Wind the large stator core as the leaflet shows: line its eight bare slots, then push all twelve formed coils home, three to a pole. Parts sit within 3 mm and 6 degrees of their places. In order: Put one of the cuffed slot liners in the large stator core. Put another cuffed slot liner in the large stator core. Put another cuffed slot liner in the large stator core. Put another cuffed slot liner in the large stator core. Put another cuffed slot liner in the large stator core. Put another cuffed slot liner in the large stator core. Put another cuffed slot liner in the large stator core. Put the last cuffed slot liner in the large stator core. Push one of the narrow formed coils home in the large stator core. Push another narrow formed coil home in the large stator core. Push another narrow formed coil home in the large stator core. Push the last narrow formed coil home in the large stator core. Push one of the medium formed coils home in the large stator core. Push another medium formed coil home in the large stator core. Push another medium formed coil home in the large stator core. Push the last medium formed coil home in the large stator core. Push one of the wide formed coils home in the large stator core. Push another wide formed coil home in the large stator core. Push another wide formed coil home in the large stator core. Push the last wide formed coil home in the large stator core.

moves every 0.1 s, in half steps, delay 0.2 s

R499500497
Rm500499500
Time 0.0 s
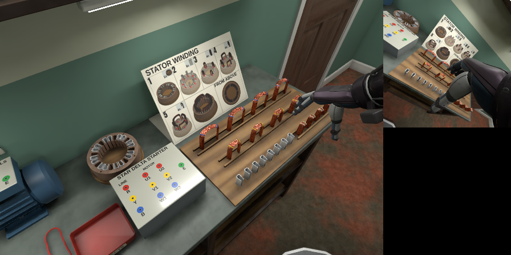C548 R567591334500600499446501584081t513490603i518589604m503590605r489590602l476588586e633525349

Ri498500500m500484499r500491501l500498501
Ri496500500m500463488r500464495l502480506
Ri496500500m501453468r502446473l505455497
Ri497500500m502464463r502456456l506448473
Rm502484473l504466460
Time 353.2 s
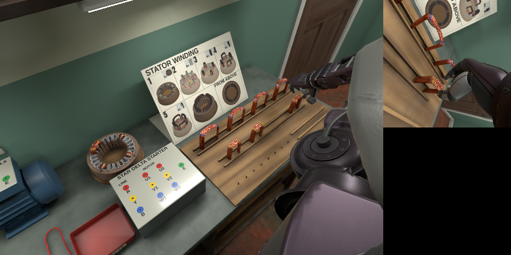C548 R601640418535590527440500580019t512517605i513561605m505537562r492534556l483533550e598553342

R500520500
R498518496
R498514496501500498500
R497510498
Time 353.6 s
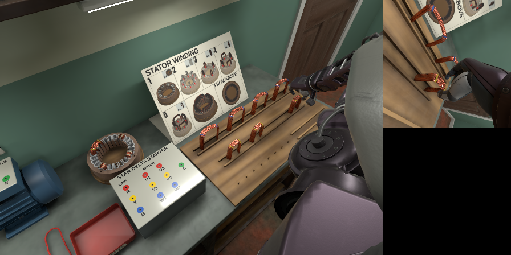C548 R603644420535590526440500580019t512517605i513561605m505537562r492534556l483533550e595556345

R497506498
hold
hold
hold
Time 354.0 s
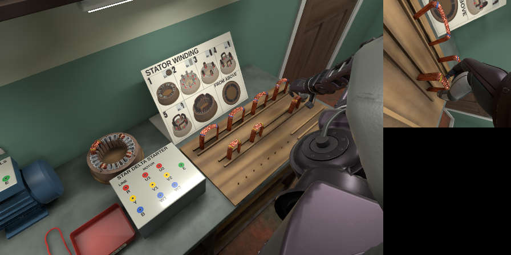C548 R603647420535590527440500580019t512517605i513561605m505537562r492534556l483533550e595559345

Rt500506500i500495500
hold
Rt500506500i500495500
Rt500505500i500495500
Rt500504500i500495500
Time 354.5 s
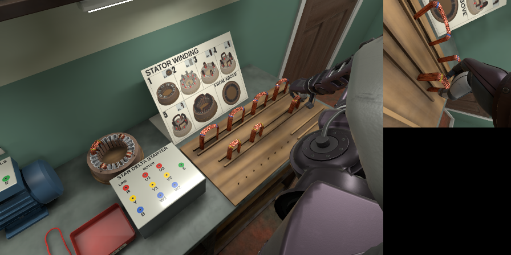C548 R603647420535590527440500580014t513521605i513558605m505536562r492534556l483533550e595559345

Rt500504500i500495500
Rt500505500i500495500
Rt500505500i500495500
Rt500505500i501494500
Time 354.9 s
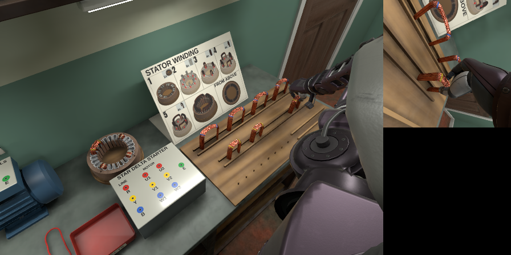C548 R603647420535590527440500580005t513527605i513552606m505536562r492534556l483533550e595559345

Rt500503499i501496499
Rt500505498i501495498m500500498r500500498l500500498
Rm500500497
Rt500507498i500495498r500500497l500500498
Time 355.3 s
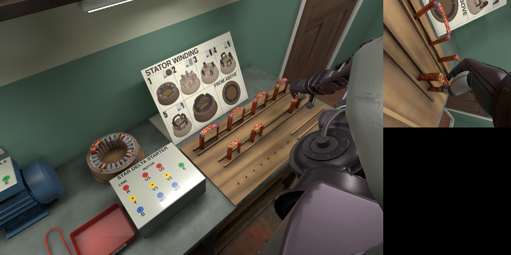C548 R603647420535590526440500580002t513528605i514549606m505536562r492534556l483533550e595559345

Rm500500497l500500498
hold
hold
Rr500501499l500501499
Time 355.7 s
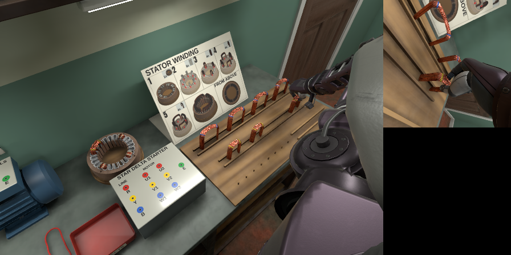C548 R603647420535590527440500580000t513530604i513547605m505537559r492534553l482533548e595559345

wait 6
R497482498
R495462497
R491446495
R484436492500498500500
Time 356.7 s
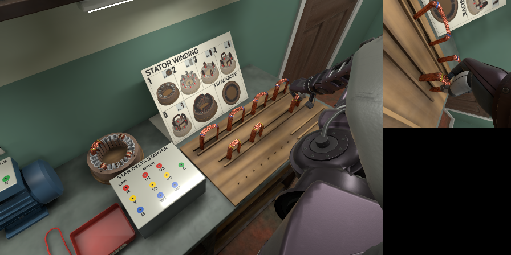C548 R603647420535590526440500580000t513531604i514547605m505537558r492534551l482534546e595558345

R463440487500492500500
R444448480500488500500
R436454478500486500500
R435456477500486500500t502505499
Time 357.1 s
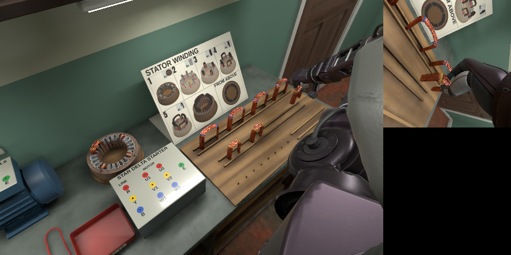C548 R599634419535590527438500578000t513531604i514547605m505537558r492534551l482534546e596548342

R436460475499486502500
R436462475499486502500
R433474476500482500500
R427486477500478500500
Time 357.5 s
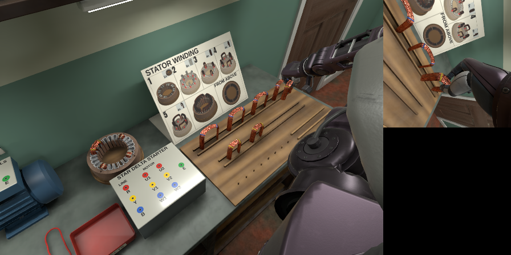C548 R586624415532590531430500572000t514531604i514547605m505537558r492534551l482534546e599541336

R424494475499476502500
R423498472499476502500
R423498472500476500500t499504499
R424496475500474500500
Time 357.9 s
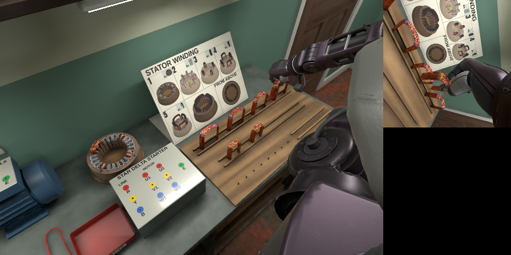C548 R572620411527590535421500561000t514531604i514547605m505537558r492534551l482534546e599538335

R423496477500474500500
R423496477500474500500
R424498475500476500500
R425498473499476502500
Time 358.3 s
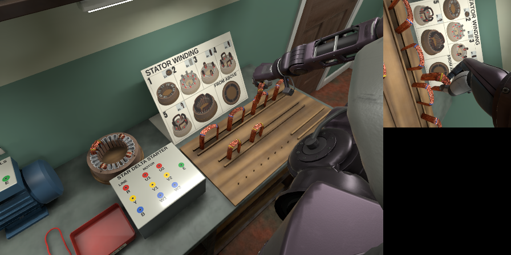C548 R556620406520590539411500545000t513531605i514547605m505537558r492534551l482534546e597539337

R428498473499474502500
R427498470500472500500
R427500466500472500500
R427500466502472501500
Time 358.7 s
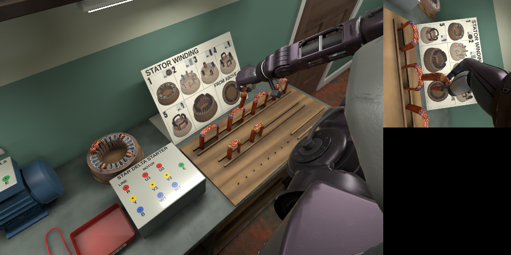C548 R540619402513590542404500528000t513531605i514547605m505537558r492534551l482534546e593538341

R427500466500470500500
R429498467500470500500
R429498467500470500500
R430500465499470502500
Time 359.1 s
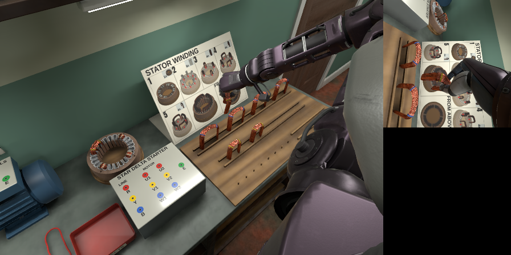C548 R524619395504590544400500507000t513531605i514547605m505537558r492534551l482534546e587537345

R430500465499472502500
R430500465500472500500
R435500468500472500500
R440498471499474502500
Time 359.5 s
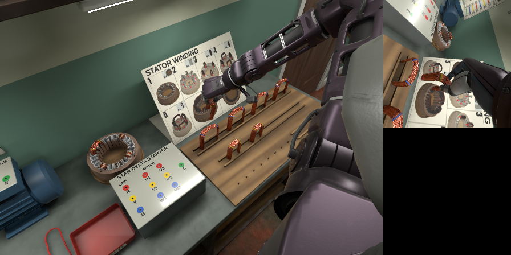C548 R511619389495590544401501488000t513531605i514547605m505537558r492534551l482534546e575533350

R452498476499480502500
R466498482500486500500t501505499i501497500
R483498490
hold
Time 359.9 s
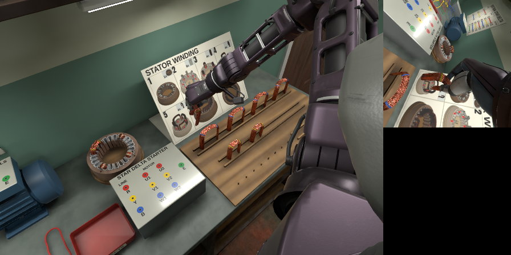C548 R496619383487590542405500468000t513531605i514547605m505537558r492534551l482534546e562529353

hold
hold
hold
hold
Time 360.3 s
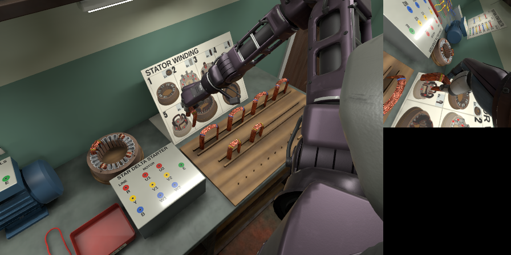C548 R494619382485590541406501466000t514531605i514548606m505537558r492534551l482534546e560529354

R501498498
R504498498
hold
hold
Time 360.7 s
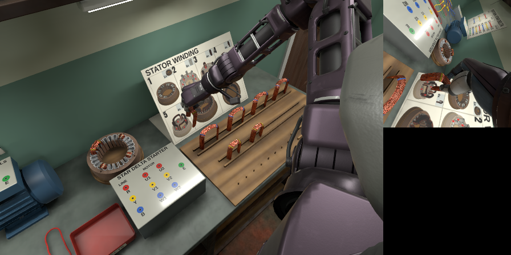C548 R494619382485590541406500466000t514531605i514548606m505537558r492534551l482534546e560529354

hold
hold
Re512512500
Re521518501
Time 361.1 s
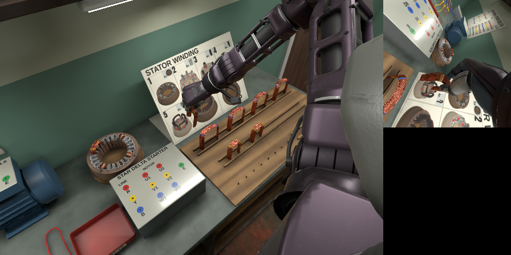C548 R494619382485590541406500466000t514531605i514548606m505537558r492534551l482534546e560529354

hold
Re515514502
hold
R498498499e512512503
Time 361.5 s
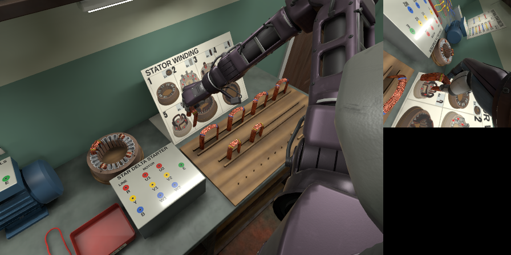C548 R494619382485590541406500466000t514531605i514548606m505537558r492534551l482534546e563531354

hold
hold
Re511512502
hold
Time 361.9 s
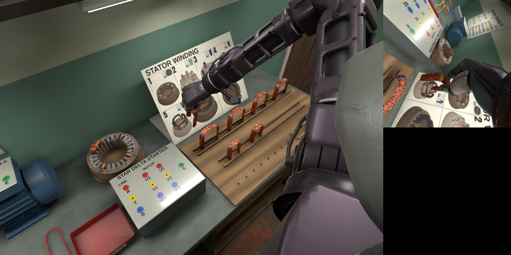C548 R494619382485590541406500466000t514531605i514548606m505537558r492534551l482534546e565533354

hold
Re512512503
hold
hold
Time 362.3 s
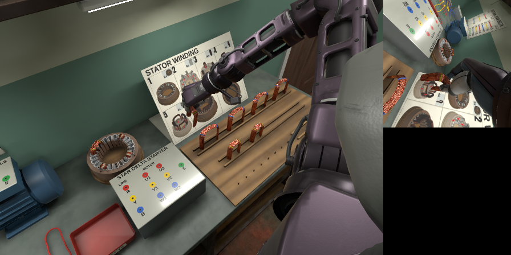C548 R494619382485590541406500466000t514531605i514548606m505537558r492534551l482534546e567534354

Re515518502
hold
Re521524501
hold
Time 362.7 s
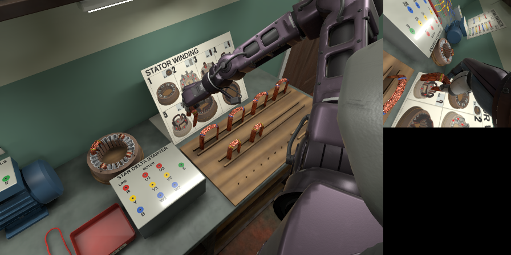C548 R494619382485590541406500465000t514531605i514548606m505537558r492534551l482534546e569536355

hold
hold
hold
hold
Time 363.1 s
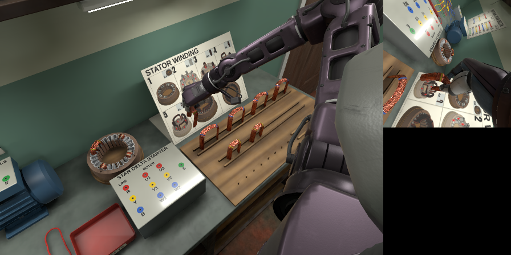C548 R494619382485590541406500466000t514531605i514548606m505537558r492534551l482534546e571539355

Re518524501
Re527536502
Re527538502
Re525538501
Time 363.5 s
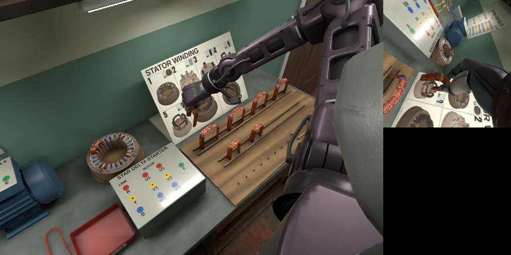C548 R494619382485590541406500465000t514531605i514548606m505537558r492534551l482534546e572540355

Re523540500
Re522540499
Re519538500
Re516534500
